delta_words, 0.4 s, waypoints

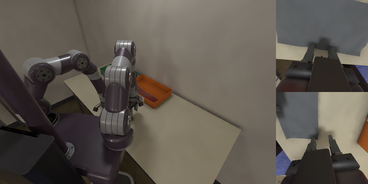R -53 703 662, 0 100 0, 64 0 77, 45. L -238 746 664, 0 100 0, 62 0 -79, 48. Base. Camera 760, -2 62 78, 100 3 0

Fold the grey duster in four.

R left 4 away 8 ccw 18 L right 0 tipaway 0 open 1 B500500501
